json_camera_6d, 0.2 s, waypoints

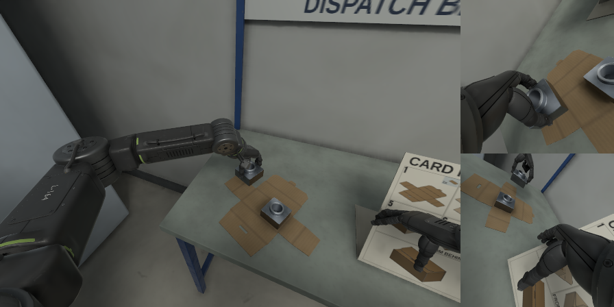R 364 195 398, -3 73 68, -29 -65 70, 81, tips 13 -10 103, 18 89 104, 3 90 105, -11 90 102, -24 88 86. L 63 56 607, 0 76 65, -75 43 -50, 62, tips 12 -4 105, 20 -79 105, 5 -79 105, -8 -36 47, -18 -35 43. Base. Camera 535, 0 -76 -64
{"right": {"position": [0.364, 0.195, 0.398], "rotation": [-0.956, 0.181, -0.231, -0.292, -0.654, 0.697], "gripper": 0.081, "thumb": [0.013, -0.010, 0.103], "index": [0.018, 0.089, 0.104], "middle": [0.003, 0.090, 0.105], "ring": [-0.011, 0.090, 0.102], "little": [-0.024, 0.088, 0.086]}, "left": {"position": [0.063, 0.056, 0.607], "rotation": [0.663, 0.485, -0.570, -0.748, 0.432, -0.504], "gripper": 0.062, "thumb": [0.012, -0.004, 0.105], "index": [0.020, -0.079, 0.105], "middle": [0.005, -0.079, 0.105], "ring": [-0.008, -0.036, 0.047], "little": [-0.018, -0.035, 0.043]}, "base": [0.000, 0.000, 0.000]}

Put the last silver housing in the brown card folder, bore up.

{"right": {"position": [0.322, 0.204, 0.434], "rotation": [-0.890, 0.288, -0.352, -0.453, -0.638, 0.623], "gripper": 0.081, "thumb": [0.013, -0.010, 0.103], "index": [0.018, 0.089, 0.104], "middle": [0.003, 0.089, 0.105], "ring": [-0.011, 0.090, 0.102], "little": [-0.024, 0.088, 0.086]}, "left": {"position": [0.083, 0.080, 0.578], "rotation": [0.675, 0.475, -0.564, -0.738, 0.441, -0.512], "gripper": 0.048, "thumb": [0.016, -0.051, 0.091], "index": [0.018, -0.055, 0.104], "middle": [0.005, -0.054, 0.100], "ring": [-0.008, -0.036, 0.047], "little": [-0.018, -0.035, 0.043]}, "base": [0.000, 0.000, 0.000]}
